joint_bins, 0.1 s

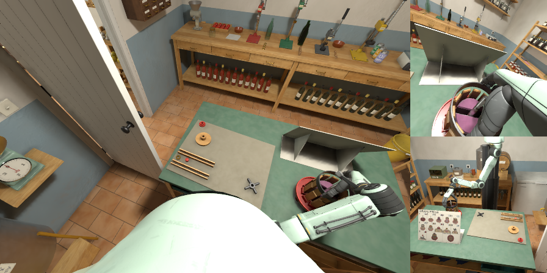R joints 72 26 91 19 -83 -10, 369 -572 190, 14 10 -98, 58 -81 0, 115, tips 19 -21 143, 27 134 144, 5 134 146, -16 128 144. Torso joints 794. Base. Camera 104 1 895, 59 2 -80, 3 -100 0

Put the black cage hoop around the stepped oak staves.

128 128 128 128 129 128 255 128 128 128 128 128 128 128 128 128 128 128 128 128 128 128 128
